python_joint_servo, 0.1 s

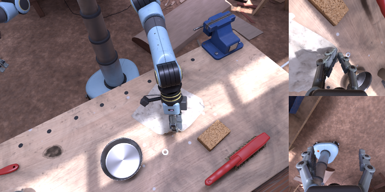R joints 29 0 86 0 -115 0, 515 -241 980, 0 0 -100, 0 -100 0, 104. L joints 45 33 36 20 -65 71, 594 620 942, 30 20 -93, 94 8 32, 3. Torso joints 585. Camera 880 651 1626, -49 -22 -85, -28 96 -9
right.servo_j([0.513, -0.001, 1.501, -0.001, -2.007, 0.000])
right.gripper.move(0.104)
left.servo_j([0.787, 0.572, 0.633, 0.349, -1.137, 1.241])
left.gripper.move(0.003)
torso.move(0.585)

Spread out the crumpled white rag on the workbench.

right.servo_j([0.513, 0.000, 1.500, 0.000, -2.007, 0.000])
left.servo_j([0.763, 0.551, 0.580, 0.329, -0.961, 1.323])
left.gripper.move(0.006)
